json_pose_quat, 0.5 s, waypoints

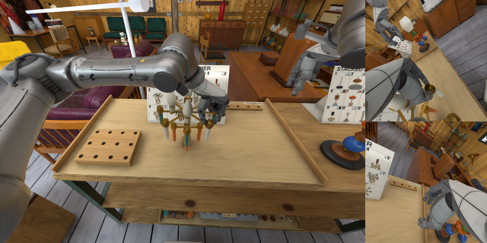R 562 -340 1113, 0 0 -100, 91 -42 0, 46, tips 13 19 134, 25 82 135, 7 82 135, -11 44 71. L 486 -76 1022, 0 0 -100, -14 99 0, 9, tips 15 -32 134, 18 -65 135, 7 -48 67, -11 -47 60. Base. Camera 138 3 1333, 74 3 -67, 4 -100 0
{"right": {"position": [0.562, -0.340, 1.113], "rotation": [0.002, -0.844, -0.536, 0.000], "gripper": 0.046, "thumb": [0.013, 0.019, 0.134], "index": [0.025, 0.082, 0.135], "middle": [0.007, 0.082, 0.135], "ring": [-0.011, 0.044, 0.071]}, "left": {"position": [0.486, -0.076, 1.022], "rotation": [0.001, 0.069, -0.998, -0.002], "gripper": 0.009, "thumb": [0.015, -0.032, 0.134], "index": [0.018, -0.065, 0.135], "middle": [0.007, -0.048, 0.067], "ring": [-0.011, -0.047, 0.060]}, "base": [0.000, 0.000, 0.000]}

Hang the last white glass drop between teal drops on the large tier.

{"right": {"thumb": [0.014, 0.019, 0.135], "ring": [-0.011, 0.043, 0.070]}, "left": {"position": [0.488, -0.079, 1.022], "rotation": [0.001, 0.077, -0.997, 0.001], "gripper": 0.000, "thumb": [0.017, -0.047, 0.130], "index": [0.019, -0.055, 0.132]}}
